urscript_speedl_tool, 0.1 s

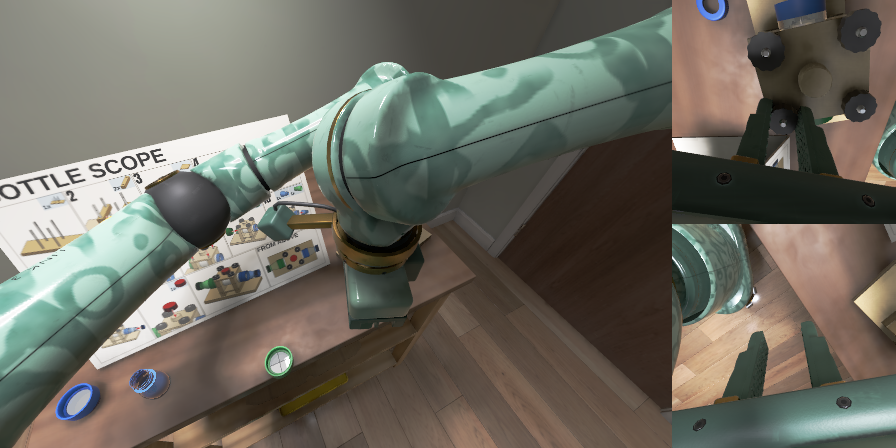R 31 295 136, 0 100 1, -6 -1 100, 31. L 70 350 353, 1 100 0, 24 0 -97, 22. Base. Head 3 48. Camera 1222, 0 74 67, 100 0 0

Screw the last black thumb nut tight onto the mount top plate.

speedl(in_tool([0.000, 0.000, 0.000, 0.00, 0.00, 0.00]), a=5) # right
rq_move(182) # right
speedl(in_tool([-0.001, -0.005, 0.001, -0.04, 0.05, 1.95]), a=5) # left
rq_move(255) # left
set_base([0.000, 0.000, 0.00])
set_head([0.00, 0.00])
